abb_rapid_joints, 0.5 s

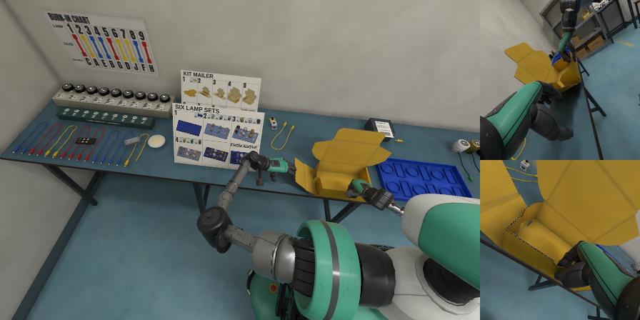R joints 30 39 -57 117 8 -78 63, 436 -95 851, 4 -1 -100, 100 -1 4, 0, tips 13 41 124, 18 53 124, 5 53 125, -12 54 121, -29 54 110. L joints 30 56 -40 86 118 -59 -81, 464 213 873, 8 -35 -93, -22 91 -36, 69, tips 15 -5 125, 21 -88 125, 4 -89 125, -12 -89 121, -27 -91 109. Torso joints 314. Base. Camera -83 385 1746, 58 4 -82, 13 -99 5
T_ROB_R: MoveAbsJ [29.9,39.1,-57.5,117.4,8.4,-77.9,63.2], vmax, fine, tool0;
T_ROB_R: g_MoveTo 0.0;
T_ROB_R: Set_thumb [13.1,41.0,124.1];
T_ROB_R: Set_index [17.5,52.5,124.5];
T_ROB_R: Set_middle [4.6,53.5,124.6];
T_ROB_R: Set_ring [-12.1,54.5,120.7];
T_ROB_R: Set_little [-29.0,53.5,109.5];
T_ROB_L: MoveAbsJ [30.2,56.0,-40.3,85.9,118.4,-58.6,-81.0], vmax, fine, tool0;
T_ROB_L: g_MoveTo 68.5;
T_ROB_L: Set_thumb [14.8,-5.1,124.8];
T_ROB_L: Set_index [21.0,-88.5,125.1];
T_ROB_L: Set_middle [3.9,-88.7,125.3];
T_ROB_L: Set_ring [-12.4,-89.1,121.5];
T_ROB_L: Set_little [-27.2,-90.5,108.6];
Set_torso [314.4];
Set_base [0.0,0.0,0.0];

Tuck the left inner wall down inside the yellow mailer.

T_ROB_R: MoveAbsJ [29.6,38.7,-57.8,116.6,8.0,-77.3,63.7], vmax, fine, tool0;
T_ROB_R: g_MoveTo 0.2;
T_ROB_R: Set_thumb [22.0,75.0,106.1];
T_ROB_R: Set_index [19.8,36.5,117.3];
T_ROB_R: Set_middle [4.2,45.0,120.3];
T_ROB_R: Set_ring [-11.7,53.0,120.2];
T_ROB_R: Set_little [-26.1,48.6,107.6];
T_ROB_L: MoveAbsJ [29.1,51.2,-39.6,77.2,124.1,-62.1,-91.9], vmax, fine, tool0;
T_ROB_L: g_MoveTo 70.2;
T_ROB_L: Set_thumb [14.9,-4.9,124.8];
T_ROB_L: Set_index [21.8,-91.6,125.2];
T_ROB_L: Set_middle [4.6,-87.4,125.4];
T_ROB_L: Set_ring [-12.4,-89.0,121.5];
T_ROB_L: Set_little [-27.3,-90.5,108.6];
Set_base [0.1,0.0,0.0];
